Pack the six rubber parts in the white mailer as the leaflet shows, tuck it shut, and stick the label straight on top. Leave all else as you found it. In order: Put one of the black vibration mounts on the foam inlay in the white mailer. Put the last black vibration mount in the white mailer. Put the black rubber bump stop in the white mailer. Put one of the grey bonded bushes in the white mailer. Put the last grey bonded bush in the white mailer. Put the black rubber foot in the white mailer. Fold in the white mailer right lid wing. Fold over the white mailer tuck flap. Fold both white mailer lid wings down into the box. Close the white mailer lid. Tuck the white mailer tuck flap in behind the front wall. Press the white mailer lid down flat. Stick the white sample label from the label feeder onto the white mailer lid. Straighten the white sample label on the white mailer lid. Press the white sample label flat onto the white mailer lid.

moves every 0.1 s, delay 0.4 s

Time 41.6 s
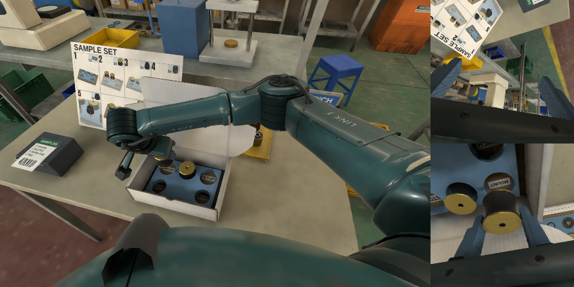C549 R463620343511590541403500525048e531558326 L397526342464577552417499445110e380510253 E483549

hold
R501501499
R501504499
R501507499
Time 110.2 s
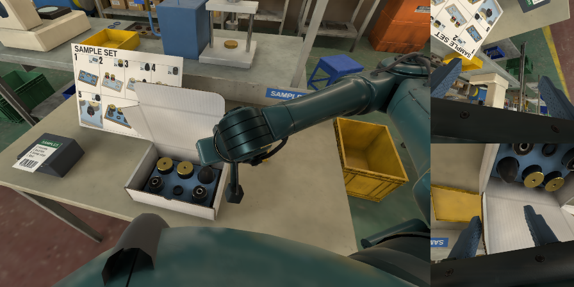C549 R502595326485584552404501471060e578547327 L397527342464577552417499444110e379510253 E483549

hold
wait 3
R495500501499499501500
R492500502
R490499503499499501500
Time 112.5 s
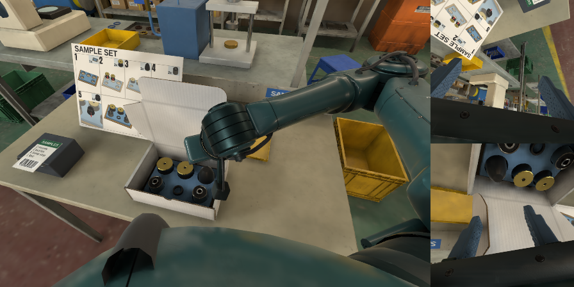C549 R498594326483585551405500469060e576548328 L397527342464577552417499445110e380510253 E483549

R510497492
R505498495
R502499498
hold
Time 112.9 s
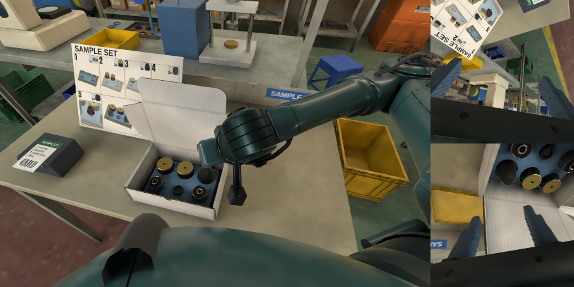C549 R505594323483585551405500469060e582547326 L397527342464577552417499445110e379510253 E483549

R500500500
hold
hold
B499502497
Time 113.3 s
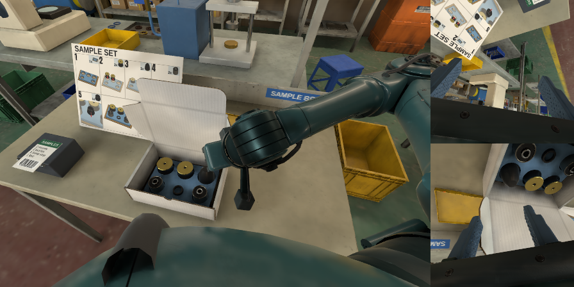C549 R506594322483585551405500469060e583547326 L397527342464577552417499445110e380510253 E483549

B497507492
B494512486
B491517481
B489521475
B487525470
B486528466
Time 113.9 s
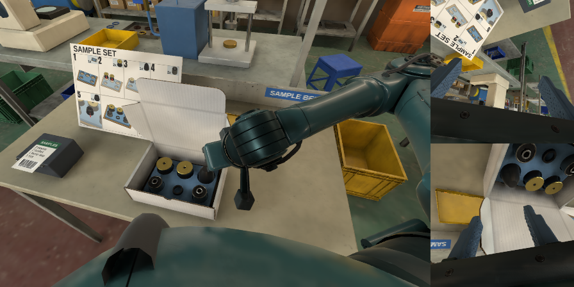C549 R506594322483585550405500469060e583547325 L397527342464578552417499445110e379510253 E483549

B484532463
B483535459
B482537456
B482538455
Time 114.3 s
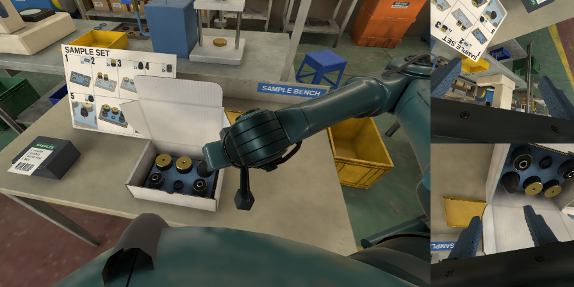C549 R506594322483585551405500469060e583547323 L397527342464578552417499444110e379510253 E483549

B481539454
B481539454
B481539454
B481538455
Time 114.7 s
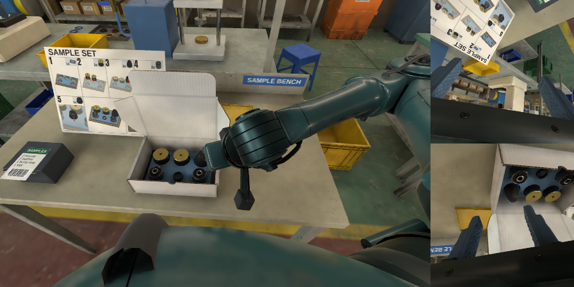C549 R506594322483585551405500469060e583547323 L397527342464577552417499444110e378510254 E483549

B482536457
B484533460
B485531463
B486528467
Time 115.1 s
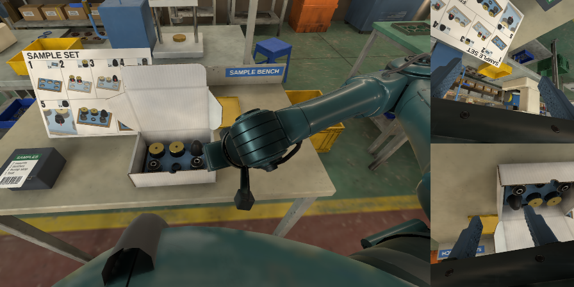C549 R506594322483585551405500469060e583547323 L397527342464577552417499444110e378510254 E483549

B488524472
B490520477
B492515482
B494510487
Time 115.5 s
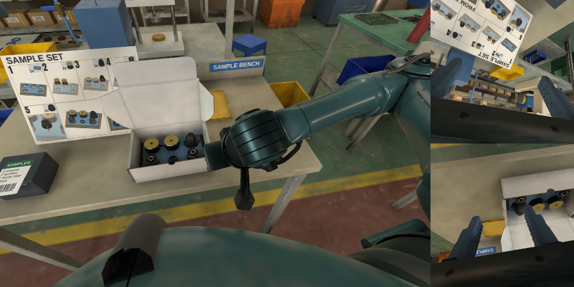C549 R506594322483585551405500469060e583547325 L397527342464578552417499444110e380510253 E483549

B497505493
hold
hold
hold
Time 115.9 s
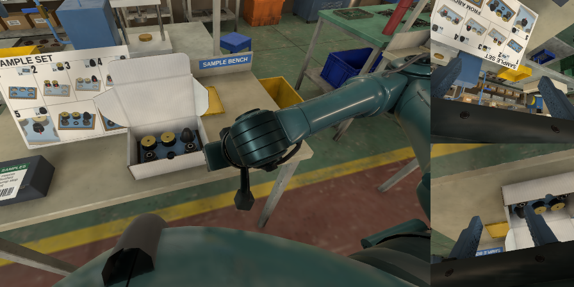C549 R506594322483585551405500469060e584547325 L397527342464578552417499445110e380510253 E483549

hold
hold
R500505500e500505500 L500505500e500505500
R500513500e500512500 L500513500e500512500
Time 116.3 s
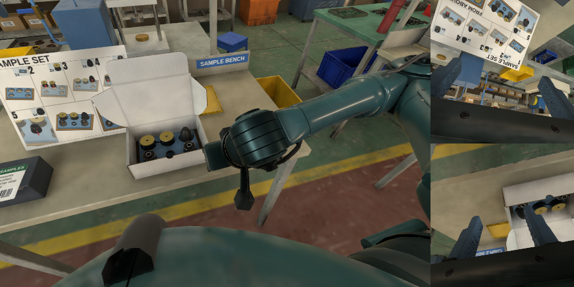C549 R506594322483585551405500469060e583547325 L397527342464577552417499445110e380510253 E483549

R500521500e500520500 L500521500e500519500
R500525500e500524500 L500525500e499523500
R500526500e500524500 L500526500e499524500
R500523500e500522500 L500523500e500523500
